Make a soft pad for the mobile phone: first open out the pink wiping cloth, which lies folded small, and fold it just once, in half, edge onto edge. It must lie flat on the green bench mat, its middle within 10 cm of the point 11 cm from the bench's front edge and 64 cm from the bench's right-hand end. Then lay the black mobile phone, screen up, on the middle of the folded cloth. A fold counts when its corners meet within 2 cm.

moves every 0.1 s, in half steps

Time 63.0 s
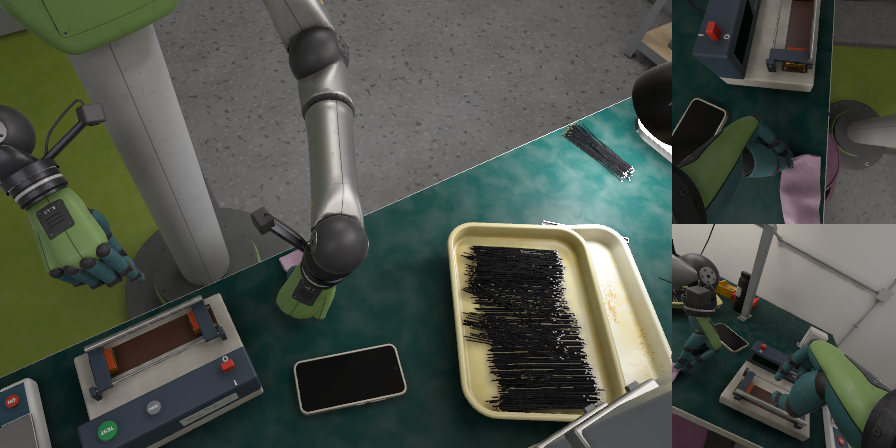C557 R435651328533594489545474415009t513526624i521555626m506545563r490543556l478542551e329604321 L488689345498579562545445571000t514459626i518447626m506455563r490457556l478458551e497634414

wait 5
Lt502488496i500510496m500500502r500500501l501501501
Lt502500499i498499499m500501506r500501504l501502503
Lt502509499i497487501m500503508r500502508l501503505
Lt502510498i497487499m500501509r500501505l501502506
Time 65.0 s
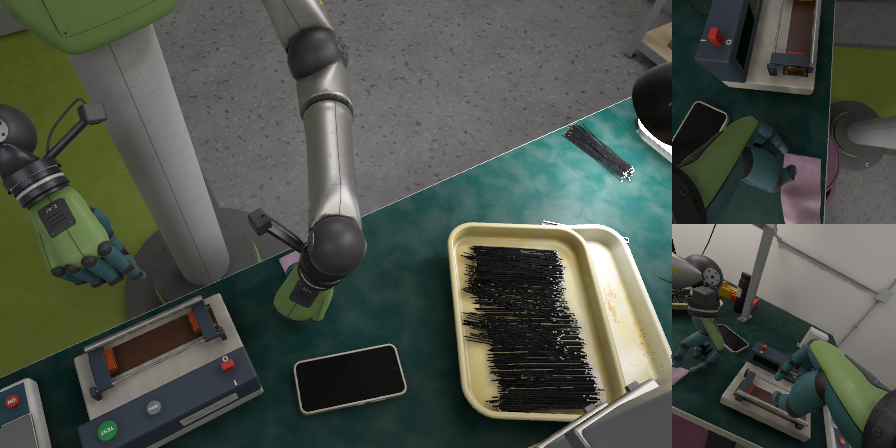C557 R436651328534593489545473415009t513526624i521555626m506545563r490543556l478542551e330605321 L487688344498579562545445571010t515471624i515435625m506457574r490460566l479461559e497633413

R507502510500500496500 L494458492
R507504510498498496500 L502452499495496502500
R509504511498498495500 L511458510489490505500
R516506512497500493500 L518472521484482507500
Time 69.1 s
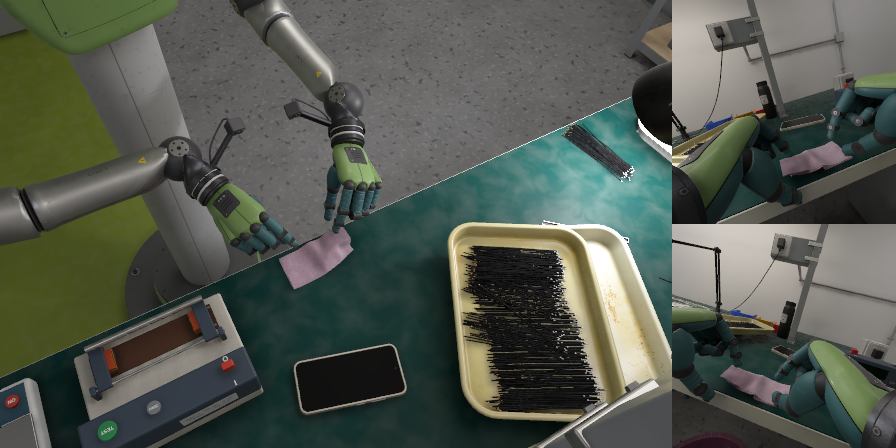C557 R483683358563575480539447425009t513526624i521555626m506545563r490543556l478542551e371646343 L505684369480575437461553575037t510503624i521445626m506457574r490460566l479461559e462656489

Rt496475499i500499499
Rt496475499
Rt497482500
Rt498492500
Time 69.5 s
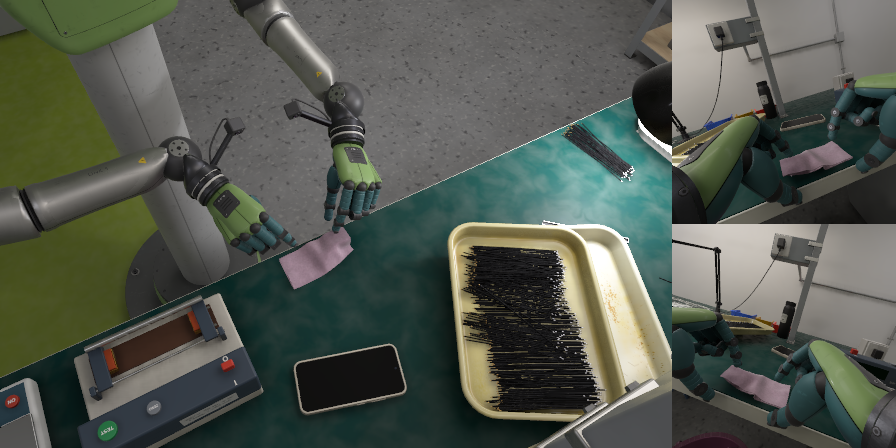C557 R483683358563575480539447425036t509499624i521554625m506545563r490543556l478542551e371646343 L505684369480575437461553575037t510503624i521445626m506457574r490460566l479461559e462656489

hold
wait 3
R500510496497500497500 L503510497495500498500
R500522489491500495500 L505522491489500496500
R501532488490498493500 L507530490489498496500
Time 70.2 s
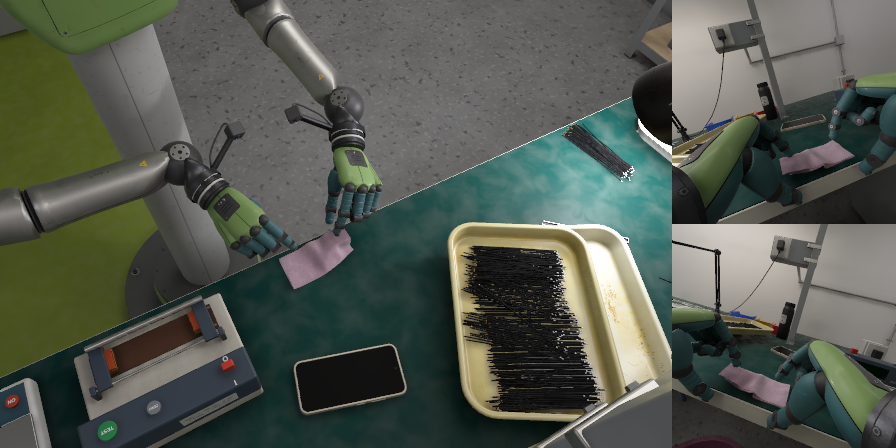C557 R483685357564573478538444426037t508497624i521554625m506545563r490543556l478542551e371647344 L505686368481573434462556573037t510503624i521445626m506457574r490460566l479461559e463656488

R501534488490498493500 L505530491491498495500e502502490
R499530494494500496500 L504526494494500496500e509500496
R499522498497500499500 L504522498e510500498
R500516500 L500518500
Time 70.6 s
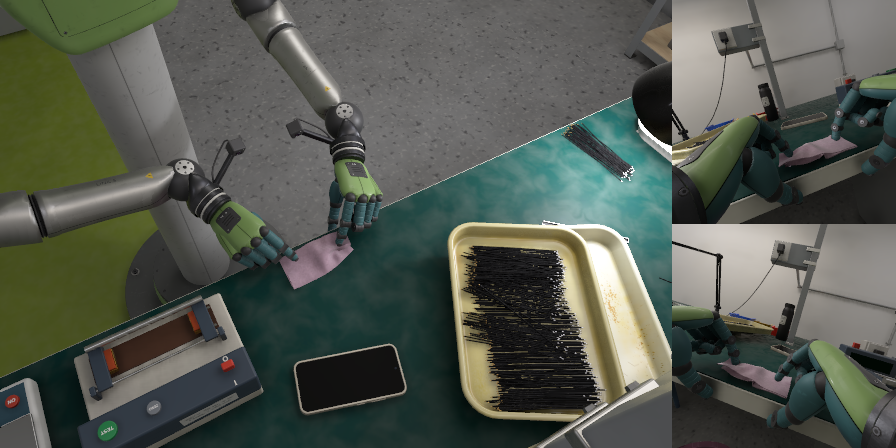C557 R483691355567570475537440429037t508497624i521554625m506545563r490543556l478542551e371648345 L506692367483570431463561570037t511503624i521445626m506457574r490460566l479461559e464656487

R502512499 L500514500t499498501
Lt500496501
R500502500 Lt500497501
Lt499499500
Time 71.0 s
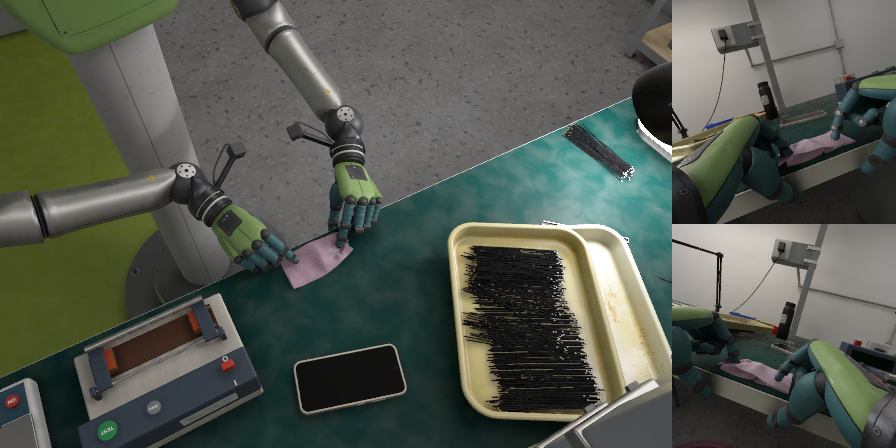C557 R483693355567570475537440429037t508497624i521554625m506545563r490543556l478542551e371648346 L506693367483570431463560570037t511503625i521445626m506457574r490460566l479461559e463657486

Lt499500500
Lt499502499
R500502500 L499502498t499502499
Lt499502499
R502502499 Lt499500500
L500504500t500498500
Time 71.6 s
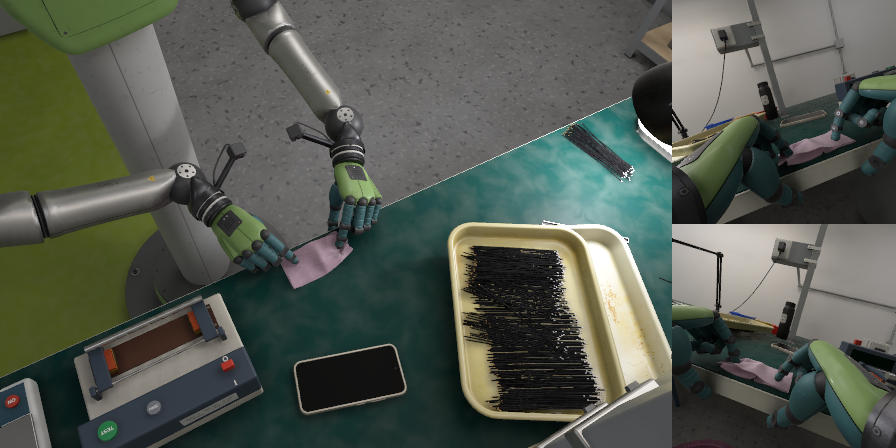C557 R483693355567570475537440429037t508497624i521554625m506545563r490543556l478542551e372648346 L506693367483570431463561570039t510505624i521445626m506457574r490460566l479461559e463657486

hold
R501502502 L499504498
Lt500498501
Lt500497501
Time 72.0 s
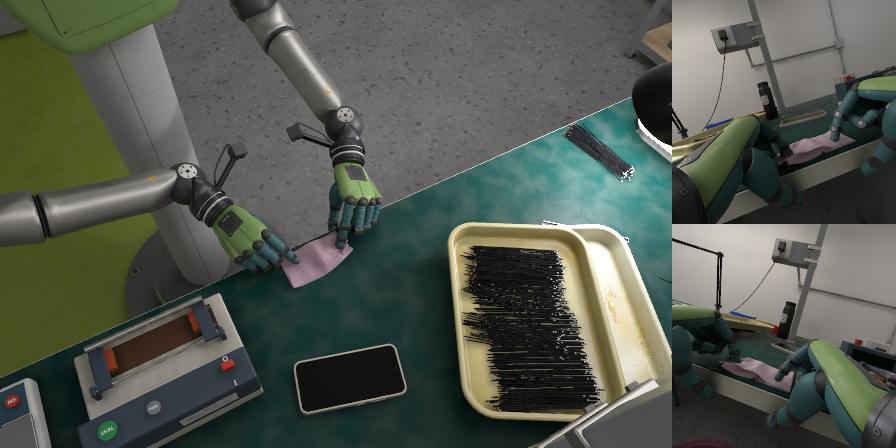C557 R484694356567570475537440429037t508497624i521554625m506545563r490543556l478542551e372648346 L506694367483570431463561570038t510504624i521445626m506457574r490460566l479461559e463657486

Lt501496501
Lt501496501
R500500500497500499500 L498504501
R494502507489500494500 L494506507489500494500e475502493
R489504514477502488500 L489508516477500488500t501498501e452504486
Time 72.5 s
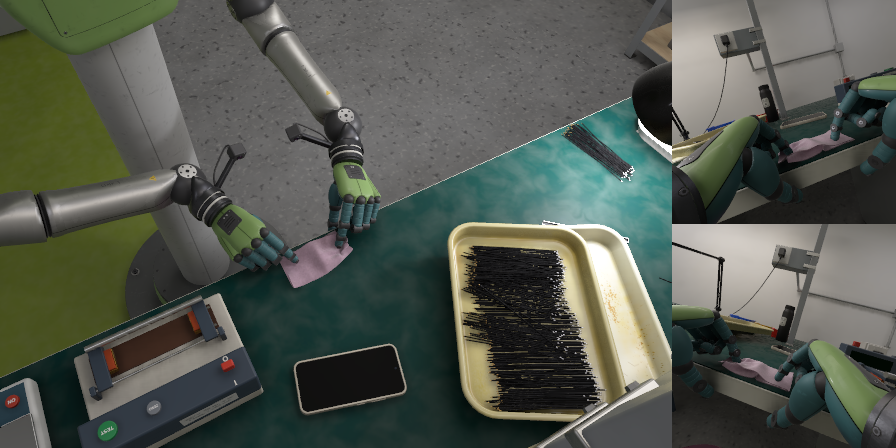C557 R483694356568568473536437431037t508497624i521554625m506545563r490543556l478542551e372649347 L506694367484568429464563568037t511502625i521443626m506457574r490460566l479461559e461657485

R486506517471502484500 L487508521474500485500t501500500e448504481
R488506518471500484500 L490508522471500484500t500502500i500503499e458504479
R488506518471500484500 L490508522471500484500t499502499e472502482
R488506516472500486500 L491506519474500485500e485502485
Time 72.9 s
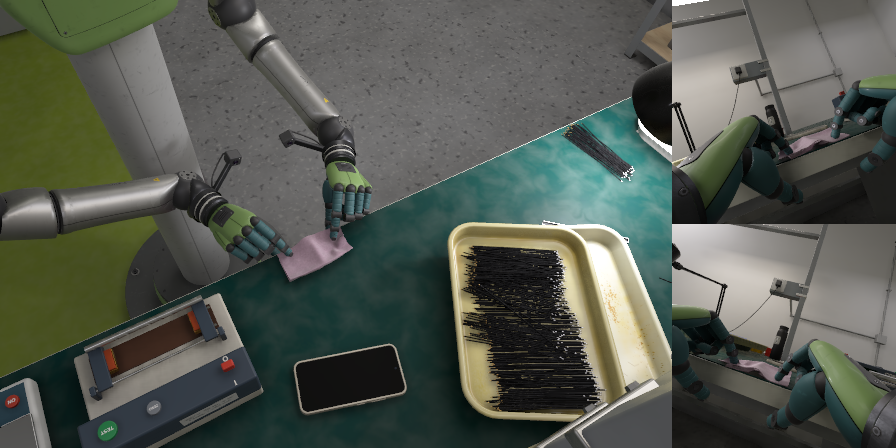C557 R480694360575551458526418449037t508497624i521554625m506545563r490543556l478542551e374651352 L504694372492551415473581552038t511503625i521442626m506457574r490460566l479461559e452658482

R494504511483500492500 L495504513483500490500e494502492
hold
hold
hold
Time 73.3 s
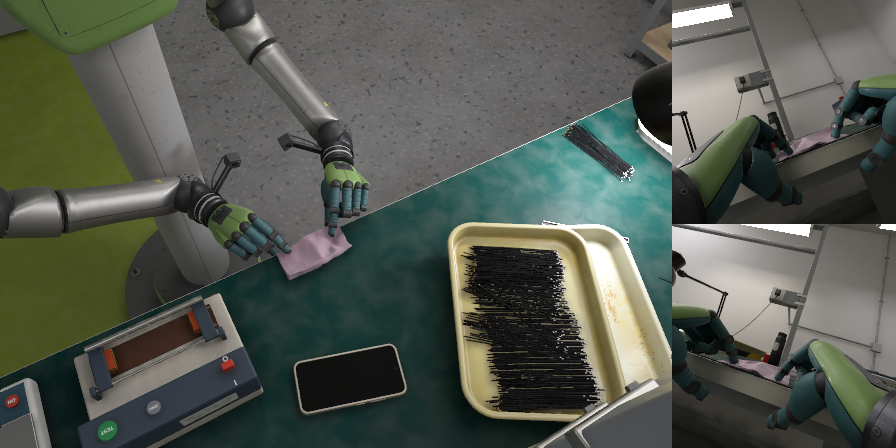C557 R480695360576547456525415453037t508497624i521554625m506545563r490543556l478542551e375652354 L503694372494547412475585547038t511503624i521442626m506457574r490460566l479461559e452658480

R500494500 L504494498
R501490497 L506488499e512498512
R506492489 L512490503e521498517
R509500485 L518498507e524498514
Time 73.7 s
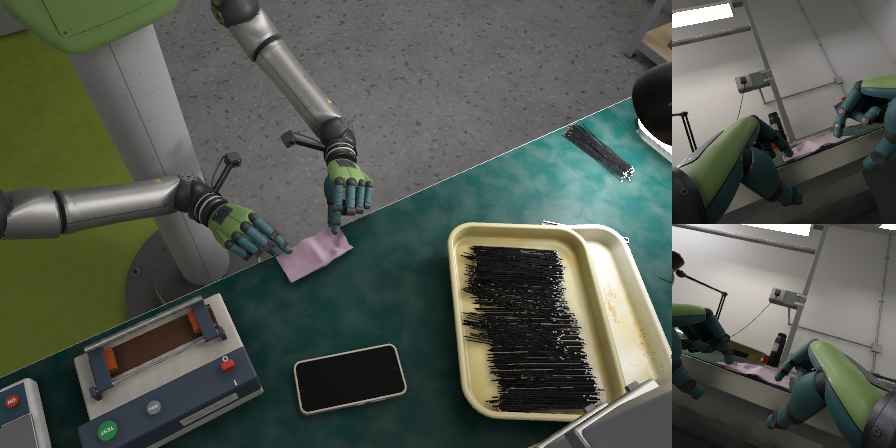C557 R481693359576547456525415453037t508497624i521554625m506545563r490543556l478542551e375652353 L505693373493547412475585547037t511503624i521445625m506457574r490460566l479461559e454658482

R506508489 L513506505e520500506
R503512497 L505512502e514500502
R500508500 Le511500504
R498504501 L498504501
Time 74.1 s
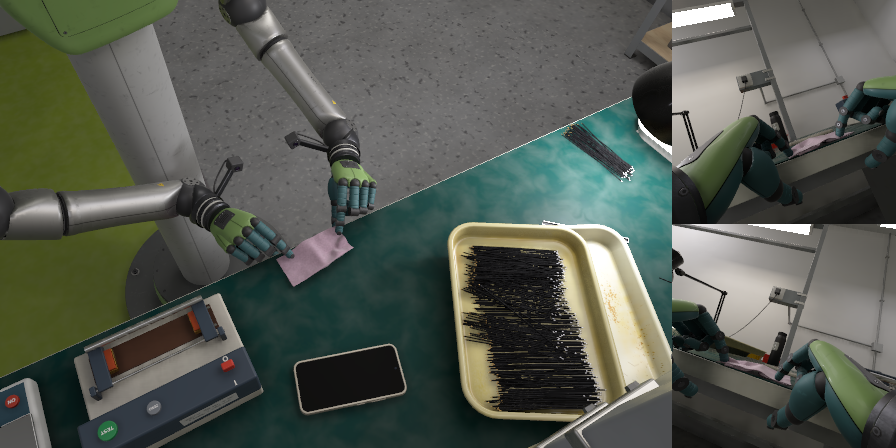C557 R481695358576547456525415453038t508497624i522555625m506545563r490543556l478542551e376652353 L507694373493547412475585547037t510503624i521445626m506457574r490460566l479461559e458657484

R496504506500500500500 L497504503e509498509
R493504510 L498502505e510496513
R493502514 L496502506e508496514
R492502512 L496502506e507496512
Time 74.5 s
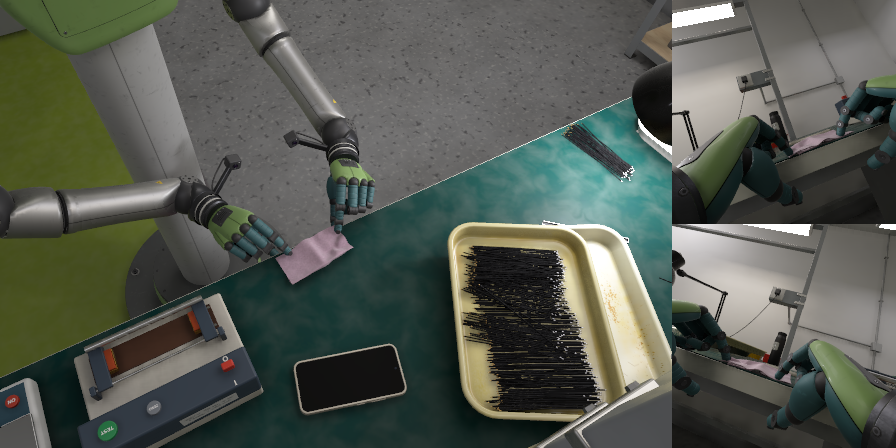C557 R480695360576547456525415453038t508497624i522557626m506545563r490543556l478542551e375652354 L506695374493547412475585547038t510503624i521443626m506457574r490460566l479461559e459657486

R495502509
hold
hold
R500500500
R500498500 L500498500501500502500
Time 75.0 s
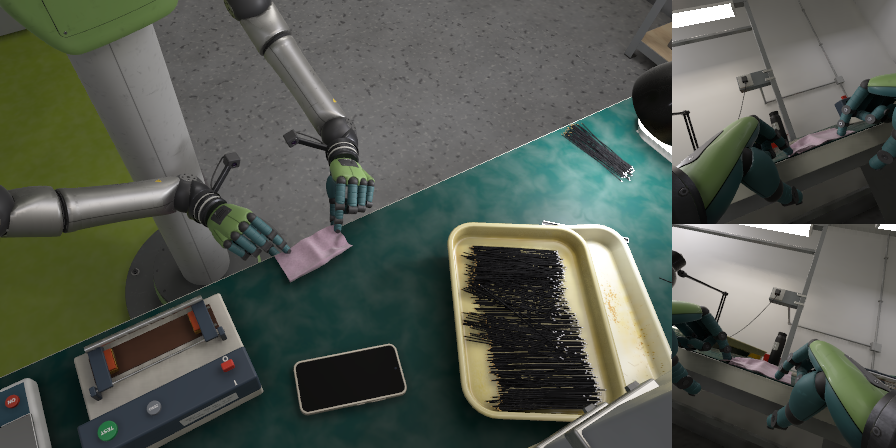C557 R479695361576547456524415453039t508497624i522557626m506545563r490543556l478542551e375652354 L506695375493547412475585547038t510503624i521442626m506457574r490460566l479461559e460657487

R501486497509500505500 L497486499507500506500
R504474494517500510500 L493474494512500508500
R510472487521500513500 L491474484517500508500
R513480481523498512500 L489482474519500509500
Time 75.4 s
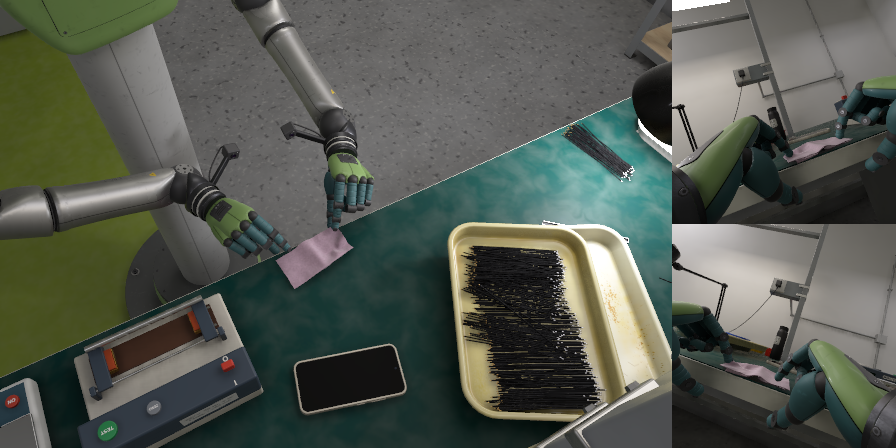C557 R480692360574554460528421446037t508497624i521554625m506545563r490543556l478542551e372651351 L505691374491552415472580553037t510503624i521445625m506457574r490460566l479461559e463655492

R513492479522498510500 L492492471517500510500
R511502480520500511500 L493502475515500509500
R509512485514500507500 L497510484509500505500
R503516492506500504500 L499516494
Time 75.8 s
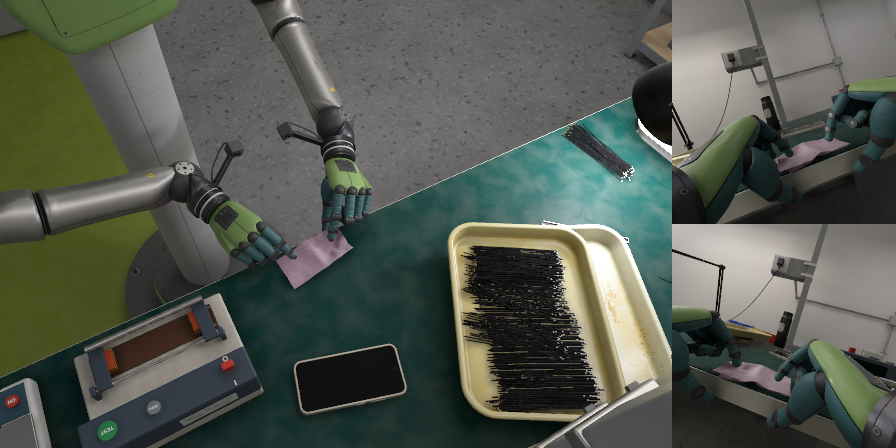C557 R482691356569565469535433435037t508497624i521554625m506545563r490543556l478542551e371649348 L503691369487562422467571562037t510503624i521445625m506457574r490460566l479461559e470654493

R501516497 L499514498
R500512500 L502510499
hold
hold
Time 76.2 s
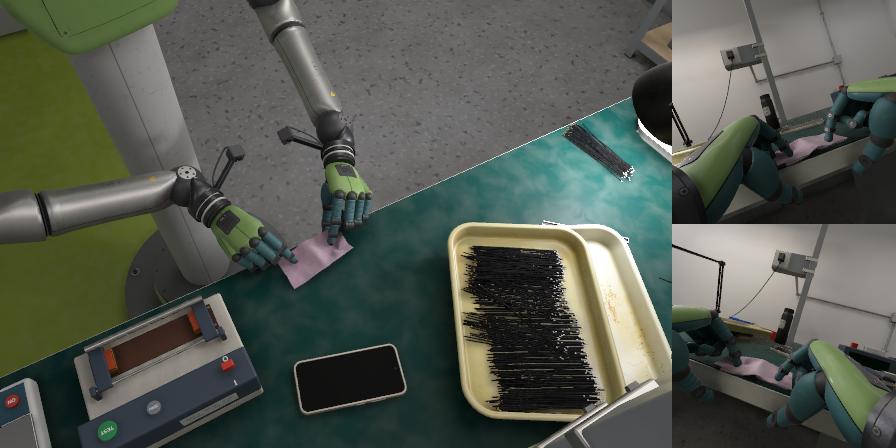C557 R483694356569566470535434434037t508497624i522555625m506545563r490543556l478542551e371650348 L503694368487562423467571562037t510503624i521445626m506457574r490460566l479461559e469654492

R496504506491500495500e508502503 L500502500
R491506515480500489500
R490506517476500486500 L499502507494500496500
R491506519477500488500 L498504514488500492500
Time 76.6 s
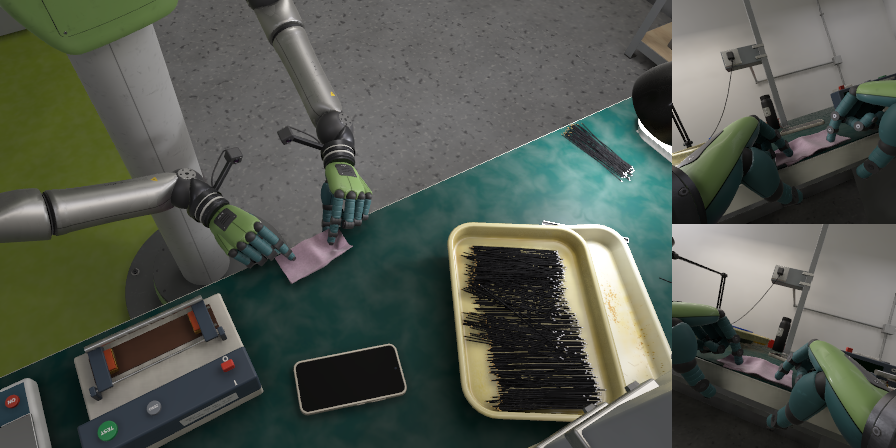C557 R481695358573558463531425442038t508497624i522556626m506545563r490543556l478542551e373651350 L503694369488561422468572561037t510503624i521445626m506457574r490460566l479461559e468655491

R489508520477500488500 L496506517483500492500
R490506517480500489500 L498504516484500494500
R494504511486500493500 L500502511491500495500
L500502504
